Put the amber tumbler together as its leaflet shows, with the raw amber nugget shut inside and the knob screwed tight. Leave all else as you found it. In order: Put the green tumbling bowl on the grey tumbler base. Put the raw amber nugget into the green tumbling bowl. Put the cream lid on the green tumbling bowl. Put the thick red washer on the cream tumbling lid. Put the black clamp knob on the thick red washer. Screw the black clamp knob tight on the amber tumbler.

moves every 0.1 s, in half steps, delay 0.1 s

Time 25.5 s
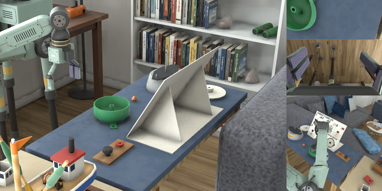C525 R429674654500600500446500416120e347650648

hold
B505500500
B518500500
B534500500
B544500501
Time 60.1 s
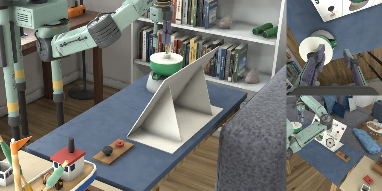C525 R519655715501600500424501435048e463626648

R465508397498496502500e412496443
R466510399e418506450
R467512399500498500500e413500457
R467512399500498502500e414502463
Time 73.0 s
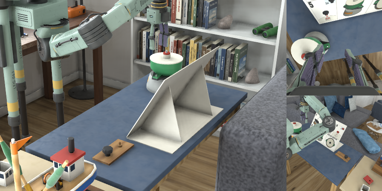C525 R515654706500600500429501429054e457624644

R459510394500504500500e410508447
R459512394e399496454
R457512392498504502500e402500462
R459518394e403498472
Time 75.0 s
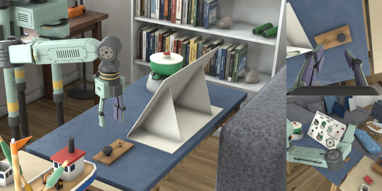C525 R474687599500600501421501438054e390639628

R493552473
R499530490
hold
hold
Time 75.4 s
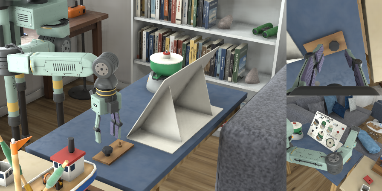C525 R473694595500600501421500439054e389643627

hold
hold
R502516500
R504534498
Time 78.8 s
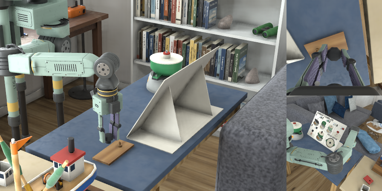C525 R474691597500600500424500435034e390641627

R525432572500474500500
R529438584500474500500
R531444587500474500500
R536448593500472502500
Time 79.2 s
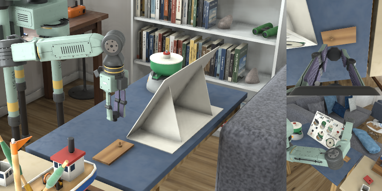C525 R480678613500600499438500422034e393634629

R538454597502472502500
R538458595502472500500
R538460597502472500500
R536464599502472500500
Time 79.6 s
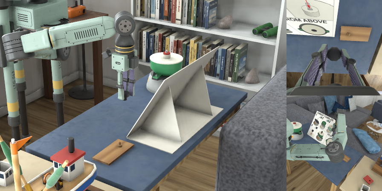C525 R488668634500600499456499410034e401629629

R534470599502472500500e547476505
R534470601502472500500e553472509
R534470601500472500500e559472510
R534472599500472500500e562476512
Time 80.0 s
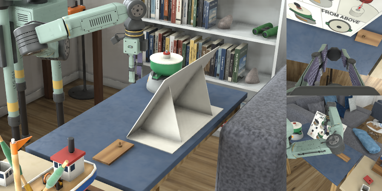C525 R496662655500600499475499403034e412623630

R534472599502472500500e566478515
R534474599502472500500e568478519
R537476603502472500500e575476522
R537480603502472500500e579484524
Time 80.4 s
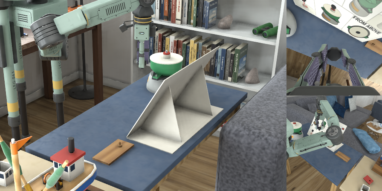C525 R503656676500600500495500400034e427618634

R537482605502472500500e597508524
R539484603500474500500e598510530
R541486604500472500500
R538488601500474498500
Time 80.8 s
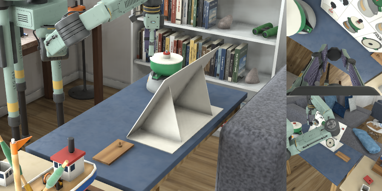C525 R512653698499600499516500401034e447618642

R537490603502472498500
R537492603502472498500
R537496605502472500500e589512563
R539502605500472500500e589520567
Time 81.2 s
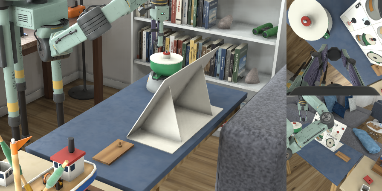C525 R519651720499600500535500406034e465617654

R541512602500472498500
R535526591500474498500
R530538581502476498500
R521544552502482500500
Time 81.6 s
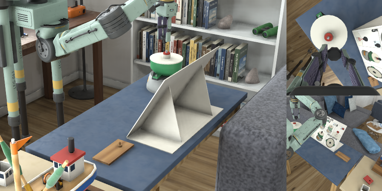C525 R527656740499600499553500415034e479621668

R512538523502488498500
R504526504
R502514498500498500500
R500508498
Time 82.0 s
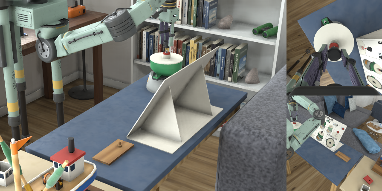C525 R528662743500600500557500418034e482624669

hold
R500500500
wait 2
R500506500
R500512502
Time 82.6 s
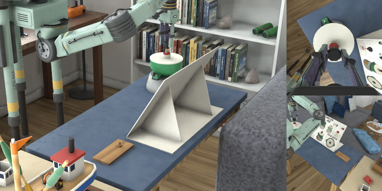C525 R528662743500600500557500418034e482624669

R502514500
R502512500
R500506502
R498506504
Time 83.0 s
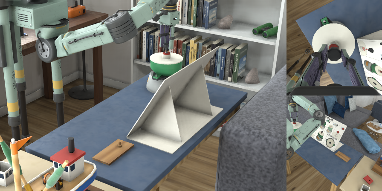C525 R529664743500600500557500418034e482625669

R496506502
R496508498
R498512498
R502512498
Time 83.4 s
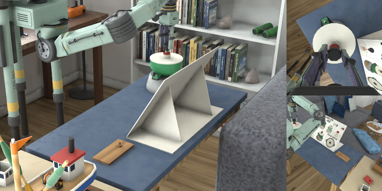C525 R528665743500600500558500418034e482626669

R504506500
R504506500500500498500
hold
hold
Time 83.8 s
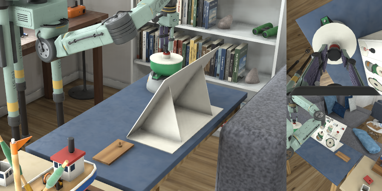C525 R528666743500600500558500418034e482626669

hold
hold
R504506498500544498500
R504506498500586498500
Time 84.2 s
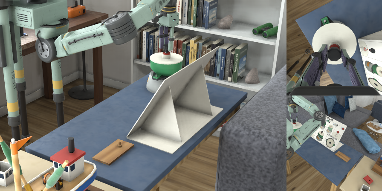C525 R528666743500600500556500417034e482625668

R504506498500608500500
R504506498500610500500e494488501
R502506498500610500500
R502506498500608500500e500502498
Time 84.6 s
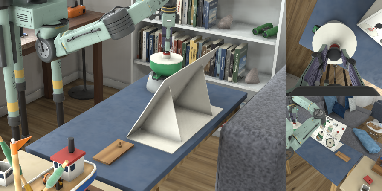C525 R528666743500600500483500401034e480621668

R502506498498608500500e500502498
R502506498498608500500e502506498
R500506498498608500500e500502498
R500504498498608500500e502504500
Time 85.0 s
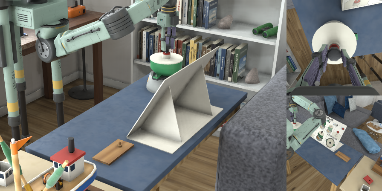C525 R528666743500600501419500441034e480622668

R500504498498608500500e500500500
R500504500500608500500e498496500
R500504500500610500500e500500500
R500504500500608500500e500500500
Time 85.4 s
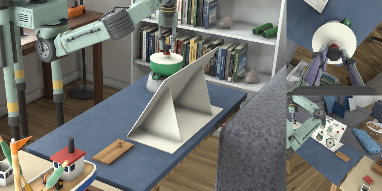C525 R528666743500600500401500515034e480621668

R500504500500608500500e504506500
R500504500500608500500
R500504500500610502500e502502502
R500506502500608500500e502502502
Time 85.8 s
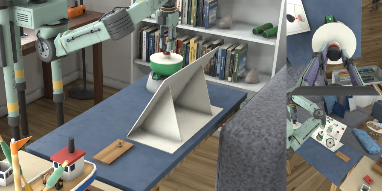C525 R528666743501600500440500580034e479621668

R500504502500608500500e506512501
R502504502500610500500
R502504502500608500500e500502500
R502504502500608500500e502504500
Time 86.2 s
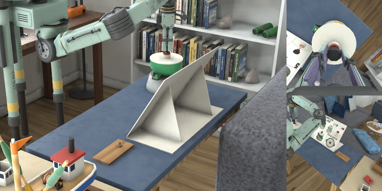C525 R528666743500600500514500599034e480621668

R502504502500608500500e506508501
R502504500500608500500e502504500
R504504500502606500500e498496500
R504504500500608500500e500502498
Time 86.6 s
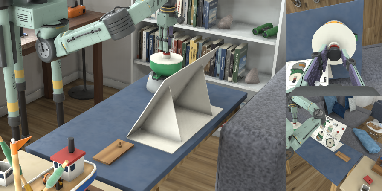C525 R528666743500600500580500560034e480621669

R504504500500610500500
R504504500500604500500e490482501
R502504500500566498500
R502504500500526500500
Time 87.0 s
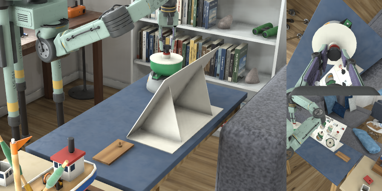C525 R528666743500600500600500492034e479619669

hold
hold
R502504500500454500514
R500504500500408500510
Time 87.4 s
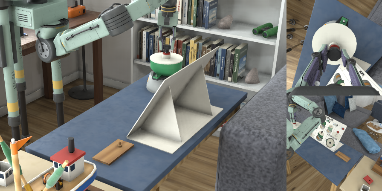C525 R528666743499600500600501490034e479620669

R500504500500388500500
R500500500500388500500
R498500500500388500500e518540498
R498500500500386500500
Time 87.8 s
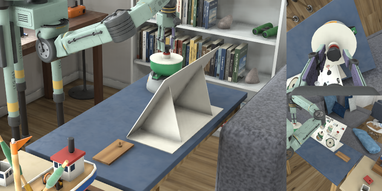C525 R528667743500600500576501565044e483627668

R500500500500386500500
R500500500500386500500e502504500
R500500500500386500500
R500500498500388500500e496494496
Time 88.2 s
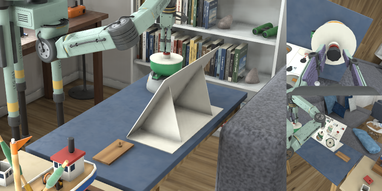C525 R528667743500600500503500600044e484631668

R500502498500388500500
R500500496500386500500e496494496
R500500498500386500500e496494498
R500500498500386500500
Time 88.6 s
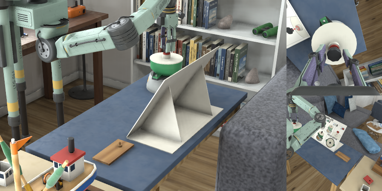C525 R528667743500600500429500570044e484630668

R500500498500386500500e500500500
R502500498500386500500
R502500500500386500500e498494500
R502502500500388500500e498494500
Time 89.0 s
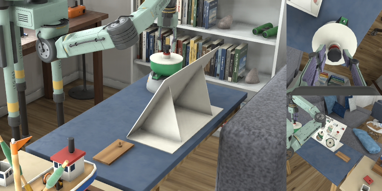C525 R528667743500600500400500495044e484631668

R502500500500388500500e500498502
R500498500500388500500e500496502
R502500502500386500500
R502500502500384500500e502502502
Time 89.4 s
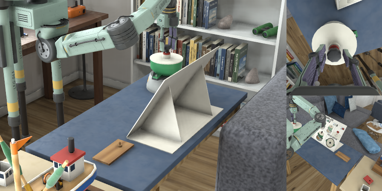C525 R528667743500600500435500424044e484631668

R500502502500386500500e500498502
R500500500498388500500e500498502
R500500502500386500500e498494502
R500500502500396500500
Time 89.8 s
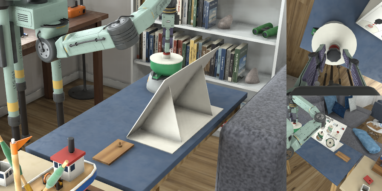C525 R528667743500600500513500401044e484630668

R500500500500434500500
R500500502500474500500
hold
R500500500
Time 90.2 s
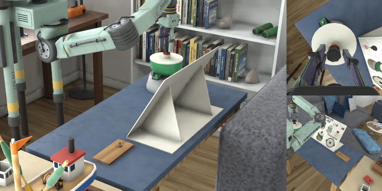C525 R528667743500600500552500414044e485631669

R500500498500502500460
R500500498500502500460
R500500500500500500460
R500500500500500500460
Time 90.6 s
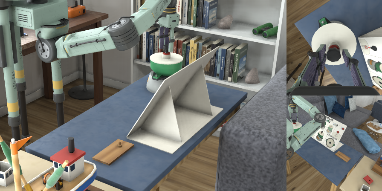C525 R528667743500600500551500414037e485631669

hold
hold
R502500498500508500500
R502500498500546500500
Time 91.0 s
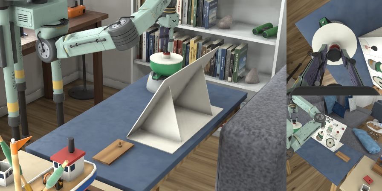C525 R528667743500600500551500414034e484631669

R502500498500588500500
R502500498500610500500
R502500498500614500500
R500500498500614500500e480458500
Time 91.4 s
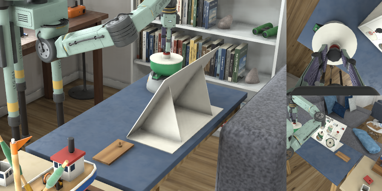C525 R528667743500600500491500400034e482626668

R500500498500616500500e482462500
R500500498500614500500e494488499
R500500498500614500500e498498500
R500500498500612500500e500504498
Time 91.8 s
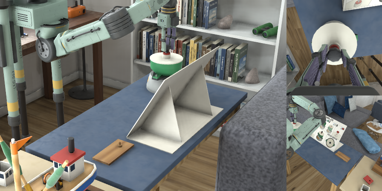C525 R528667743500600500420500440034e480621668

R500498500500614500500e500498502
R500498500500614500500e502502500
R500498500500616500500e500498502
R500498502500614500500e502502502
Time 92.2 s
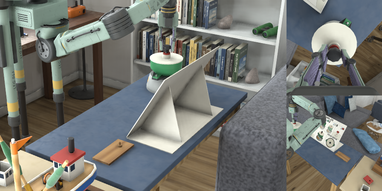C525 R528667743500600500402500517034e480622668

R500498502500614500500e500498502
R500498502500614500500e504502504
R500498504500612500500e502498504
R502498504500614500500e502502504
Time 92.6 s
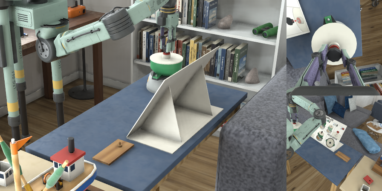C525 R528667743500600500447500584034e480622668

R502498502500612500500
R502498502500616500500e500500502
R502498502500614500500e502498502
R504498502500616500500e506506501
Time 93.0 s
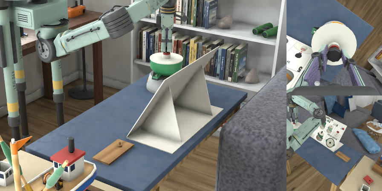C525 R527667743500600500525500597034e480621668

R504498502500614500500e500496504
R506498501500612498500e502504502
R506498499500614498500e498496502
R506498499500614500500
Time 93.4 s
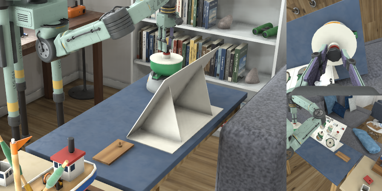C525 R528667743500600500589500546034e480622668

R506498499500606500500e490478505
R504498498500570500500
R504498498
hold
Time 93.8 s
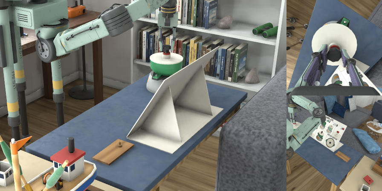C525 R528667744500600501599500487034e478618669

hold
R504498500498492500514
R502498500498454500510e512520499
R502498500500412500500
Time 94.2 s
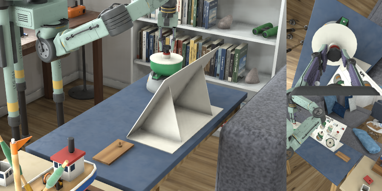C525 R528667744500600500600500493036e479620669

R500500500500392500500
R498500500500384500500
R498500500500386500500
R498502498500388500500e516538500
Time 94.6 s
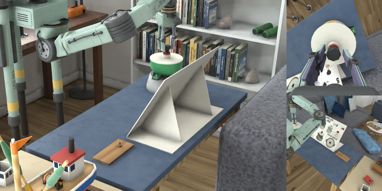C525 R528667743500600500576500565044e483627668

R498500500500388500500
R498500500500386500500e502506500
R500500500500388500500
R500500498500388500500e496490498
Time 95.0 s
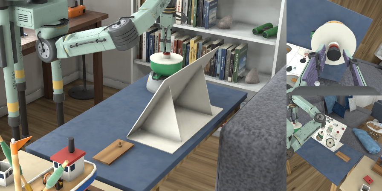C525 R528667743500600500504500600044e484631668

R500500498500384500500
R500498498500388500500e496494498
R500500498500388500500e498496500
R502500498500386500500
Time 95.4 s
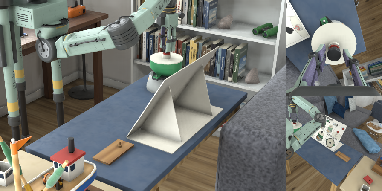C525 R528667743500600500428500570044e484630668

R502500500500388500500e500500500
R502502500500386500500
R500500498500386500500e498494500
R500500500500386500500e498496498
